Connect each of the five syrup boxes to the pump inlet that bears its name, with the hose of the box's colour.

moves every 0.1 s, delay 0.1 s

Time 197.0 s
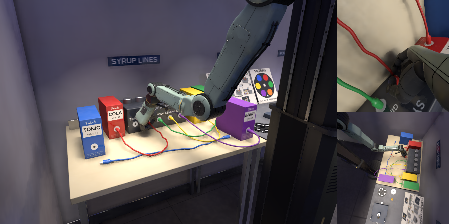C518 R469612532518570569421552468001t523541628i526569630m508552583r486549574e532553437

Rt500496500i499504500
Rt500500499
Ri500499500
hold
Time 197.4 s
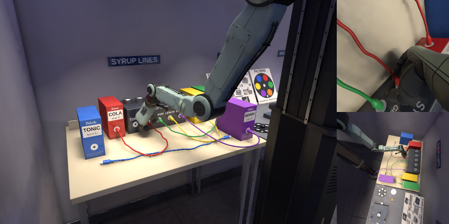C518 R469612532518570569421552468015t522533629i523580630m508553590r486548580e532553437

R500499499
R497492495
R494483491500502501500
R493471487497509505500
R493464482494516509500
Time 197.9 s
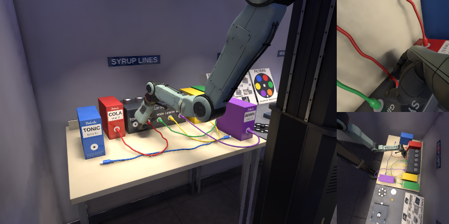C518 R467608530518570569420552469014t522533628i523580631m508553590r486548580e532554436

R489473473492520511500
R486487465491522512500
R485496464491523512500
R485501465491523512500
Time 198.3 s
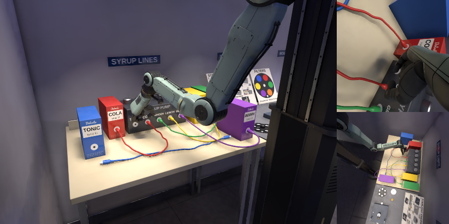C518 R463597517523580555407535489014t522533628i523580631m508553590r486548580e532556431

R485504467491523513500
R486505469491523513500
R487504470491523513500
R487504470491523513500
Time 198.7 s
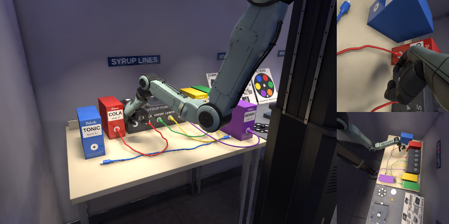C518 R456599502523591534403517520014t522533628i523580631m508553590r486548580e534558424

R487504469491523513500
R488504468491523513500
R488504468491522513500
R487504469492522513500
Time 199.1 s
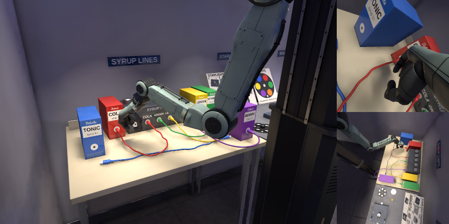C518 R450601487512598514415503552014t522533628i523580631m508553590r486548580e538561416

R486505469492522513500
R485505469491522513500
R486506468491521512500
R487509467492521511500
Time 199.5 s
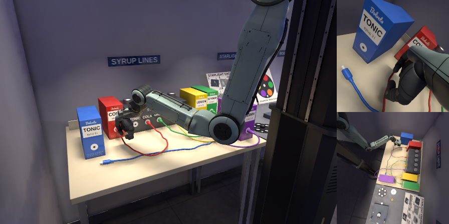C518 R443603472495600500438497578014t522533628i523580631m508553590r486548580e542562410

R487515467492520511500
R486521469492519511500
R489521476494514508500
R492518485497508505500
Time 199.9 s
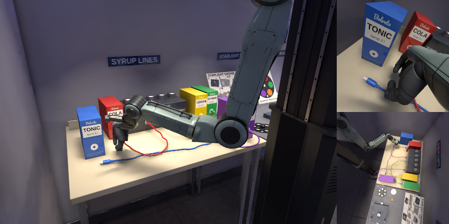C518 R436609457477597493465499594014t522533628i523580631m508553590r486548580e545563406

R496511493
hold
R500500500
hold
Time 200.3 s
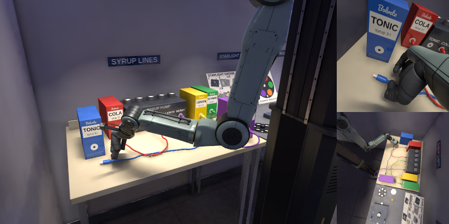C518 R434614453472596492472500596014t522533628i523580631m508553590r486548580e545563405

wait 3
R500499501
hold
hold
R498510498i500499500
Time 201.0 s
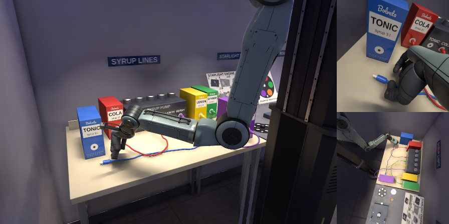C518 R434614453472596492472500596014t522533628i523580631m508553590r486548580e545563405

R495519496499501500500t500503500i500496500
R496521497t500504500i501495500
R498519499t500504500i501495500
R499515500i501495500
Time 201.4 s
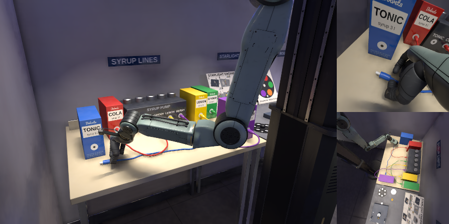C518 R432621452472596491473501596010t522535628i523576631m508553590r486548580e543563405

R500509500t500502500i500495500
R501505500i500495500
Rt500502501i500496501
Rt499502501i500496501
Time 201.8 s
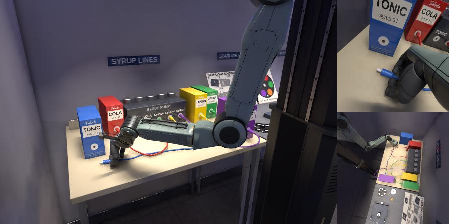C518 R432624452471595491473501596004t523539628i524570630m508553590r486548580e543563405

Rt500498501i500500501
Rt500505498i501495497m500500498r500500498
R501505499t501513494i502488493m500499496r500500496
Rt502518491i504484490
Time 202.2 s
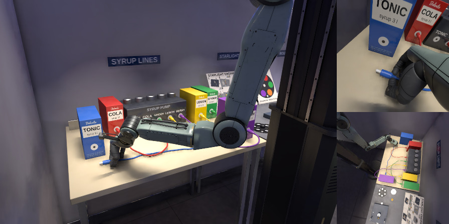C518 R432624452471595491473500596002t523540628i525567630m508553589r486548580e543563405

R499503499i503486491m500500496r500500496
R491499494500502499500t501518492i503484492m500500496r500500497
R481495487500505497500t502518492i503485492m500500496r500500497
R470492482498509495500i503484492m500500496r500501497
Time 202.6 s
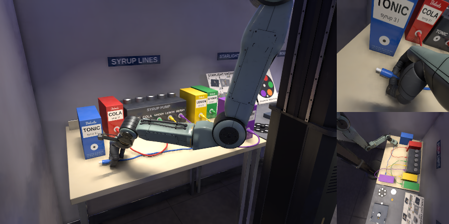C518 R431624451472596491474501597000t522542627i525565628m508552584r486549574e541562406

R464490480495513493500t503519491i503483490m500500496r500501497
R465488482490517492500
R470487485486521492500m500500497r500501497
R479488490486523494500
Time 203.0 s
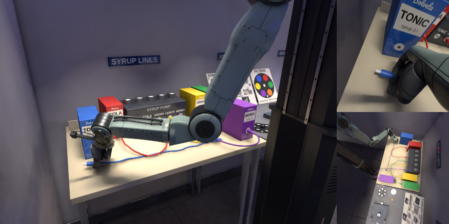C518 R417621443479597488494511599000t521543628i525565629m508552579r486550571e520556407

R488489493487524496500t504519490i503482489m500501498r500501498
R495490496487525499500r500501498
R500491498488526500500
R504493501489526501500
